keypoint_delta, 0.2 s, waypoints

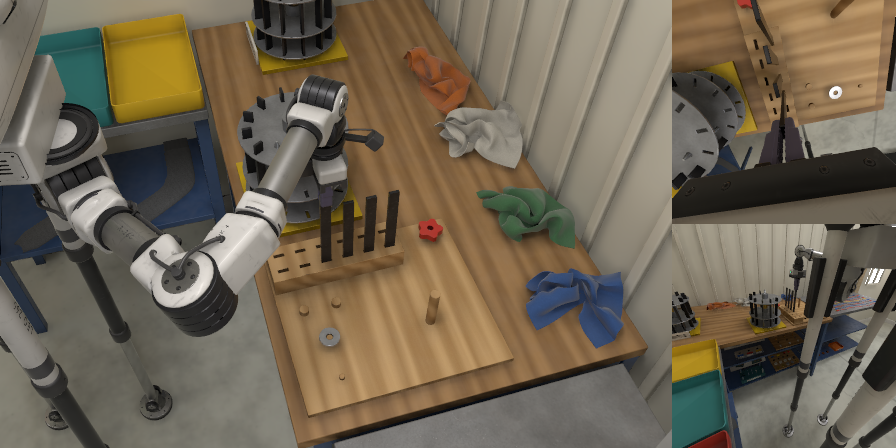R -23 923 834, 0 100 0, 29 0 -96, 5. Base. Camera 1987, 0 77 64, 100 0 0

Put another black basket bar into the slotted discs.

R502459507501501495497501505
